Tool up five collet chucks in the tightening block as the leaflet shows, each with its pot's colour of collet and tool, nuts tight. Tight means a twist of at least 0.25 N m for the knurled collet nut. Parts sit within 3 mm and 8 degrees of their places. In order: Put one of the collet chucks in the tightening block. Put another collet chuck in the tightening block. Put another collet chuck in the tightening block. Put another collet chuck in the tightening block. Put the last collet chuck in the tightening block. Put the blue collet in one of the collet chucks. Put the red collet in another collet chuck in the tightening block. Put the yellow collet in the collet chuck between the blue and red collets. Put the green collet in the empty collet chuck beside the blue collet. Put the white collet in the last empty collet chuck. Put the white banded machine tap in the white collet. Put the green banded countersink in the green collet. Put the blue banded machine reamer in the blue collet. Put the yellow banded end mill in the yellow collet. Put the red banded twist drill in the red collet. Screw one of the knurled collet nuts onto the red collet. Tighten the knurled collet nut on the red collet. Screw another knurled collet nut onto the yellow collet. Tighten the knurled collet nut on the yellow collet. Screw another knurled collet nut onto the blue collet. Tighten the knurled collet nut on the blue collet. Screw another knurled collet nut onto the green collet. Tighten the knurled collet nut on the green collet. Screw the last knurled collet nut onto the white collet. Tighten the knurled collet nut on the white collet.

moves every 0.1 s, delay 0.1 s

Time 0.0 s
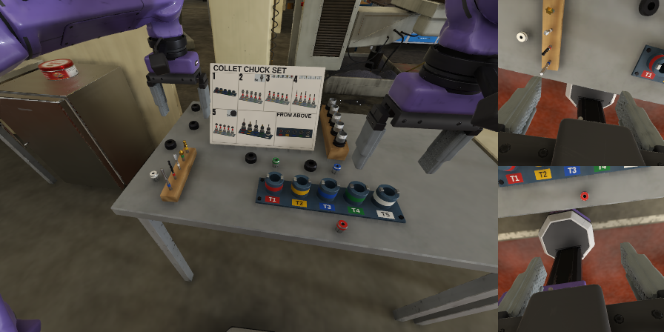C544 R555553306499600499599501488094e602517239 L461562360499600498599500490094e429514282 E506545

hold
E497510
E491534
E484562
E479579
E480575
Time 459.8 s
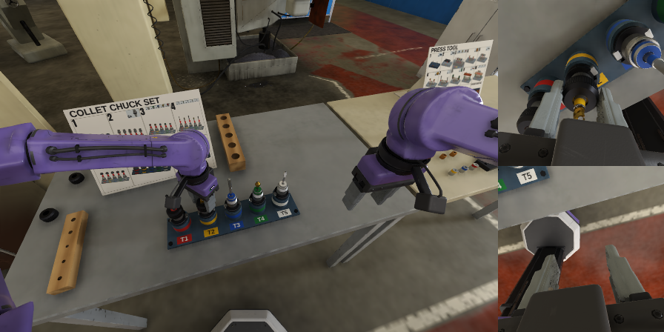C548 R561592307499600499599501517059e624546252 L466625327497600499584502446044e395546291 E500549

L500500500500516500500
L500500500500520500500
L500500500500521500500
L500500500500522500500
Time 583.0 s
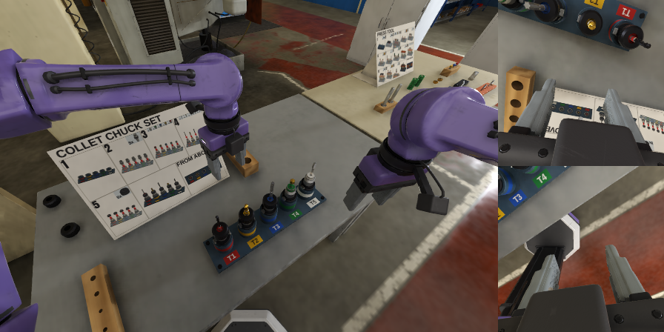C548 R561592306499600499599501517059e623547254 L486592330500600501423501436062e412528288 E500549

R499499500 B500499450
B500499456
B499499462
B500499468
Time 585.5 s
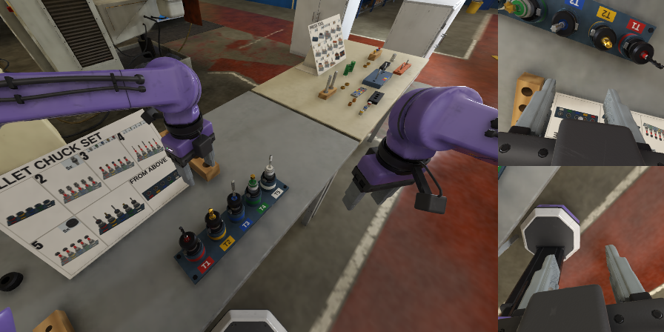C548 R561592307499600499599501517059e624546252 L467593328500600502446501416062e400527281 E500549

L447500491499476501500e466508469
L447499492500476501500e468510469
L447499492500476501500
L447499492500476501500
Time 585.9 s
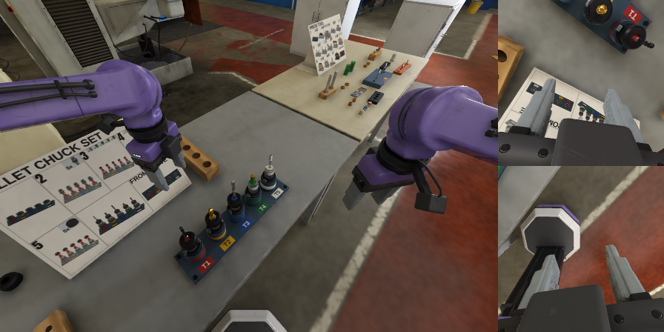C548 R561592307499600499599501517059e624546252 L451592325499600501469501405062e388529272 E500549

L448500491499476501500e471518470
L449501491499476500500e469527473
L449502490499476501500e468537476
L449503489499476501500e468545476
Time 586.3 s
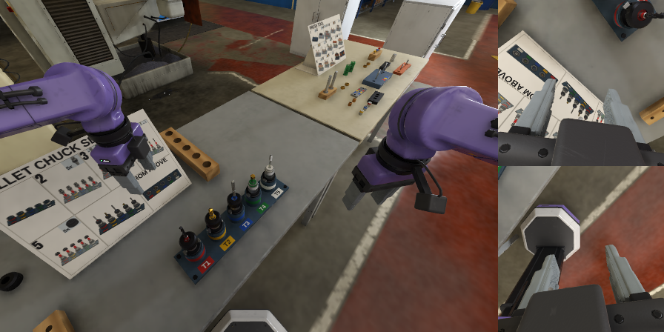C548 R561592307499600499599501517059e624546252 L437592323499600501491501400062e379535262 E500549

L449503485500476501500e470551475
L450503481500476501500e473555474
L452504477500476501500e476559473
L454506473499476501504e481562473
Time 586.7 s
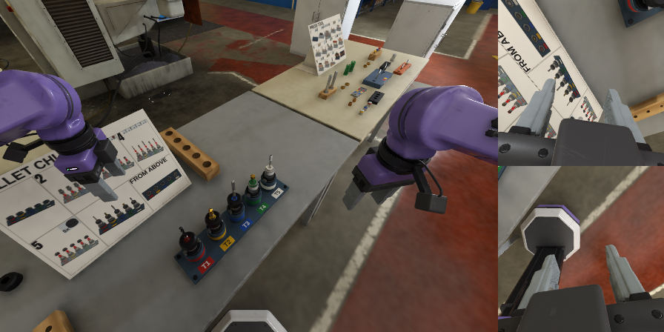C548 R561592307499600499599501517059e624546252 L422593320499600501516501401062e369550254 E500549

L456509469499476501500
L458511465499475501497
L459512463500475501500e497560464
L459513461500476501500e502549459
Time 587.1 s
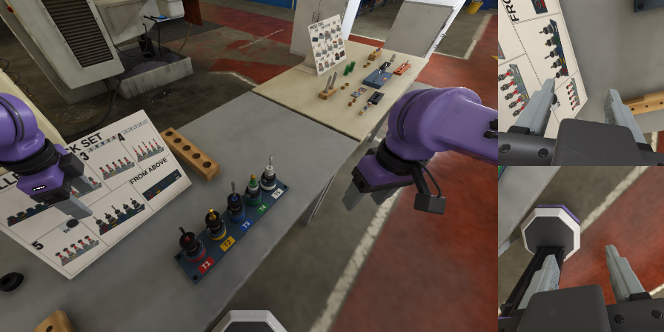C548 R561593307499600499599501517059e624546252 L408596311499600500541501409063e363570245 E500549

L459513461499476501500e505535453
L460511460499476501500e507522448
L460511459499475501500e510514445
L460512459499475501505e513509443
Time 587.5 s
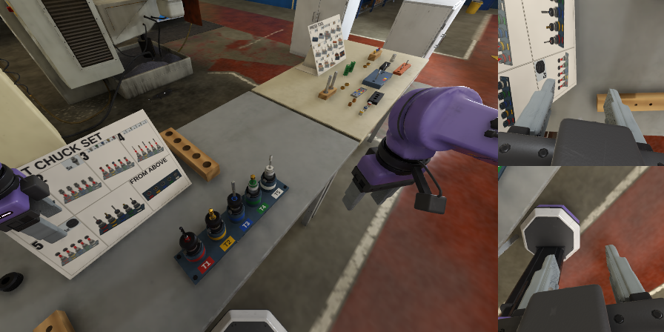C548 R561592307499600499599501517059e624546252 L394600298500600500565501424063e364584232 E500549

L460512459499475501500e517505444
L460512460499476501500e519502446
L460513460499476501500e522500448
L459514461499476501500e523499452
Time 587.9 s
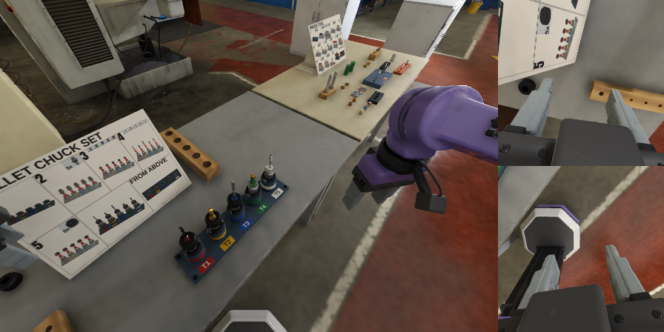C548 R561592307499600499599501517059e624546252 L383603288500600500581500441068e368588214 E500549

L457515464499476501500e523497457
L453516468499476501500e521494464
L447518474499476501503e516493474
L442520481499477501500e509499486
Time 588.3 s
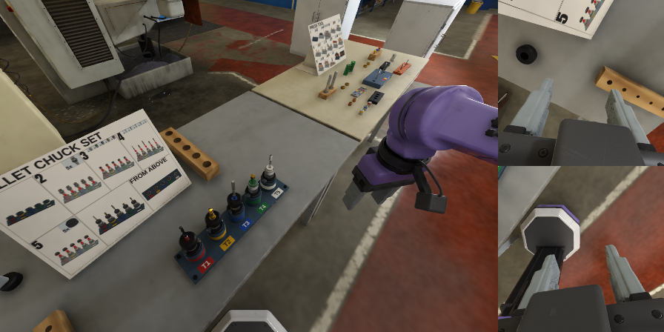C548 R561592307499600499599501517059e624546252 L368608276499600499594500467068e375587200 E500549

L437523490500479501495
L436526498500481501500
L441531510500483500500
L450537519500485500500
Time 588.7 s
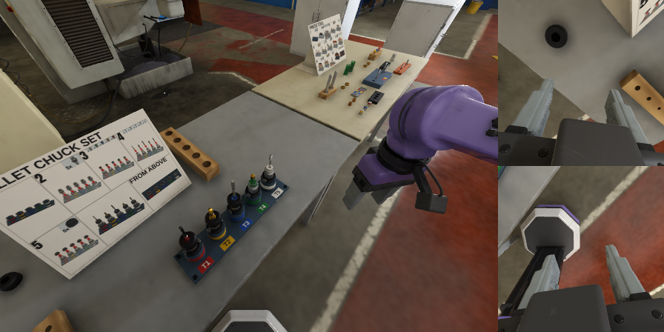C548 R561592307499600500599501517059e624546252 L349615273500600499599500489066e376588198 E500549

L465543527500489501500
L478546529500492501500e493522527
L490546524e498523520
L497543517
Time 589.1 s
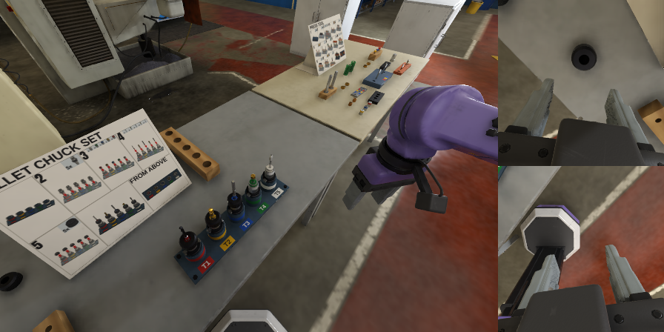C548 R561592307499600500599501517059e624546252 L338628280501600498600499502066e373593206 E500549

L501538511
L503532507
L503525505501500501500
L503518503
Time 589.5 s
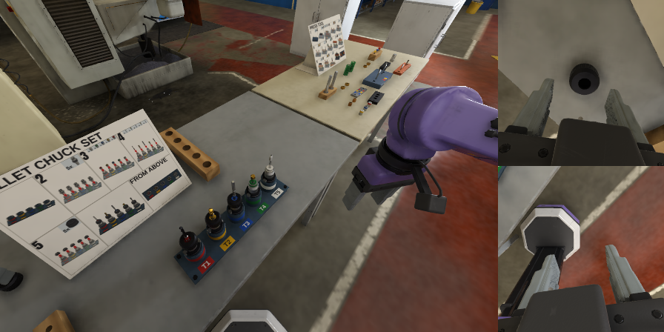C548 R561592307499600499599501517059e624546252 L337639284500600498600500503066e374599209 E500549

L502511502
hold
hold
hold
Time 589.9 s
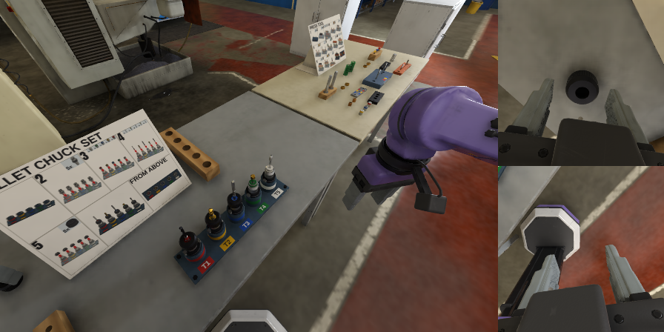C548 R561592307499600499599501517059e624546252 L338644284499600498600501503066e374601209 E500549

hold
L500503500500500500503
L501507499500500500494e502506501
L501511498
L501512498
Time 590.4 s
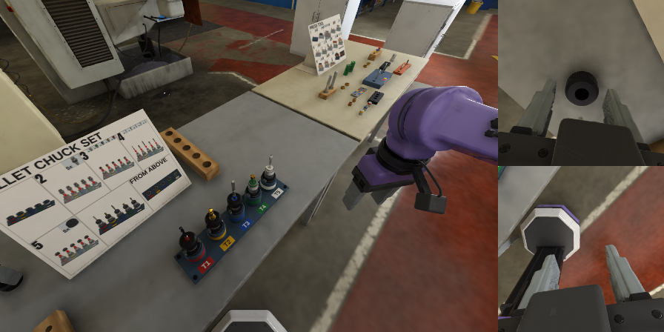C548 R561592307499600499599501517059e624546252 L338645284500600499600501503060e375601209 E500549

L501511499
L501509499
hold
L500504499500500500503
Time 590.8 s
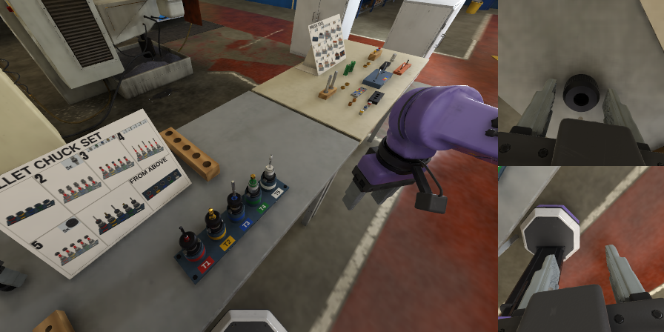C548 R561592307499600499599501517059e624546252 L338648284499600498600501503060e376603209 E500549

hold
L500501500500500500495
hold
L500499500500500500460
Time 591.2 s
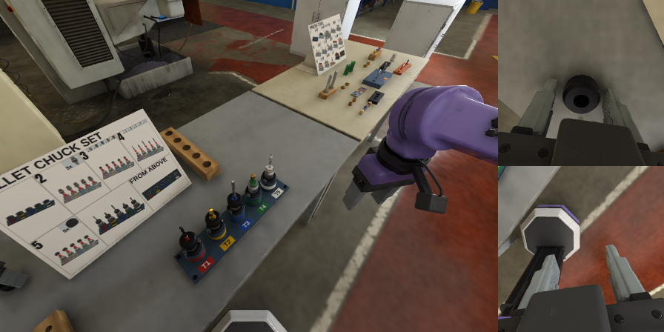C548 R561592307499600499599501517059e624546252 L338649284499600498600501503059e376603209 E500549

L500499500500500500460
L500499500500500500490
L500499500500500500490
L500499500500500500490
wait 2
L500496500
L500491500
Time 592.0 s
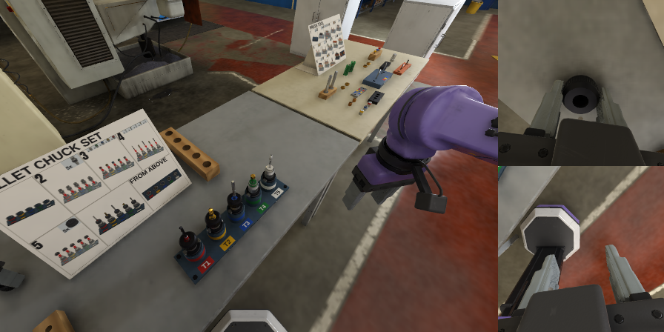C548 R561592307499600499599501517059e624546252 L338649284500600498600500503043e376603209 E500549

L500484499
L499477498e496492500
L499469498e495489500
L499463496499500500500e494486500
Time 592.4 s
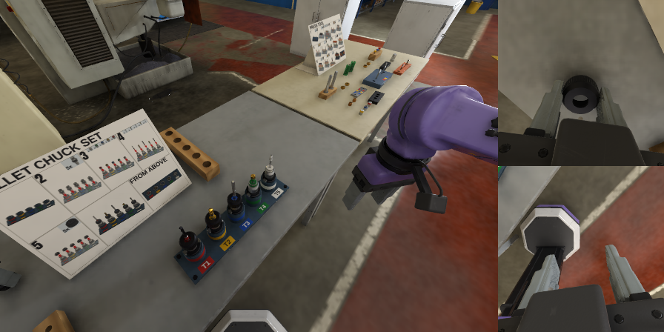C548 R561592307499600499599501517059e624546252 L338645284500600499600501503043e375602208 E500549

L499456491
L501452485
L507449477
L515449472
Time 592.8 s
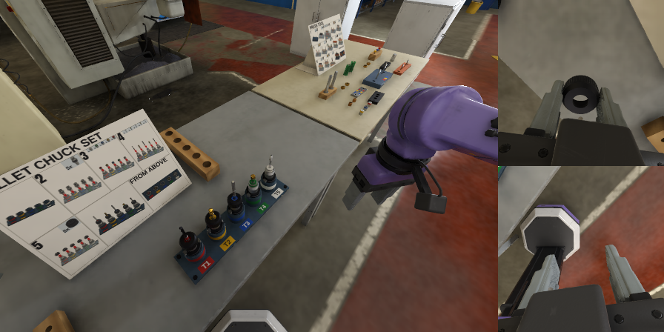C548 R561592307499600499599501517059e624546252 L338635282499600498600501503043e374597207 E500549

L528452474
L541457481e509475474
L551464490
L557471498
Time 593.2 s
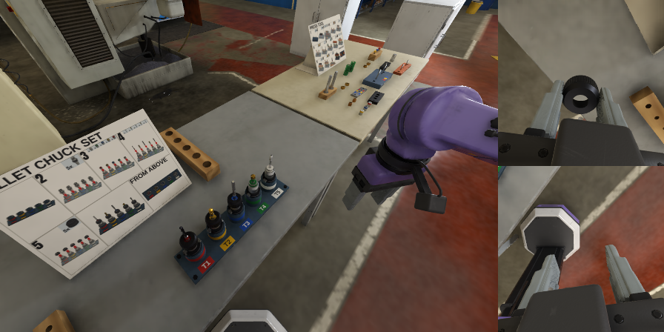C548 R561592307500600499599501517059e624546252 L343620275499600498600501503043e376589200 E500549

L558476507
L558479515
L557482524
L555484531e483478523
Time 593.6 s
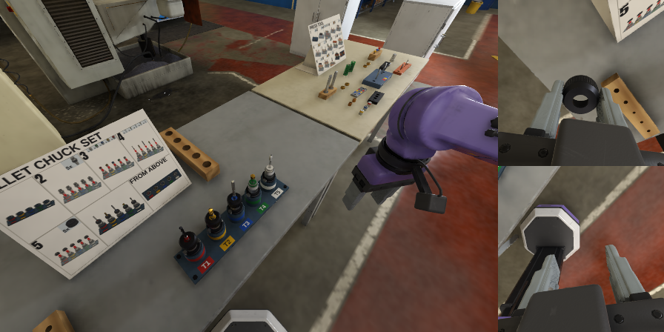C548 R561592307500600499599501517059e624546252 L361610274499600498600501503043e376582196 E500549

L552486537e478482533
L549487541
L547488544
L547489546
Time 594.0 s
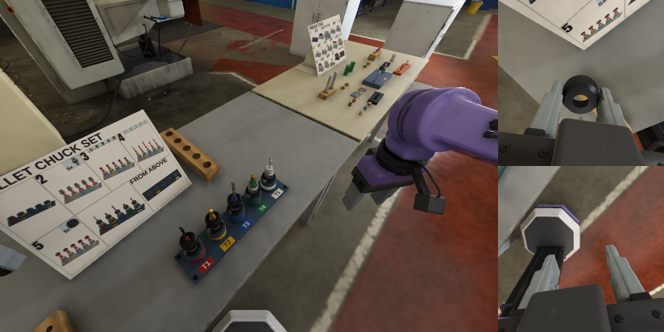C548 R561593307499600499599501517059e624546252 L378605284499600497600501503043e371575204 E500549

L546490547
L547491547
L547491547
L548490546
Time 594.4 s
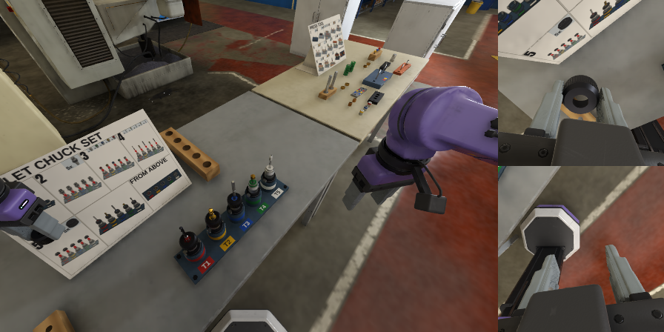C548 R561592307499600500599501517059e624546252 L392602298499600497600501503043e364571223 E500549

L548491545
L549492543
L550493541
L551494540
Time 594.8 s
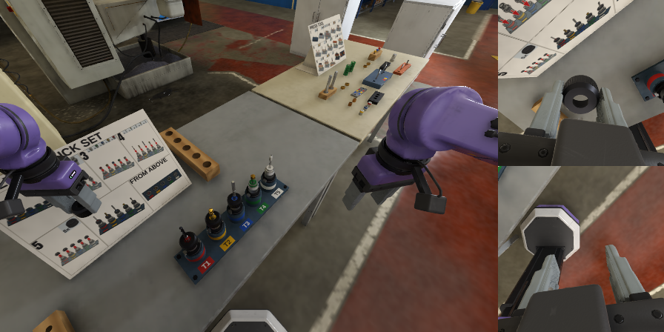C548 R561592307500600500599501517059e624546252 L407599312499600497600501503043e363570245 E500549

L554495539
L556496539
L557498538
L557501536e532500559
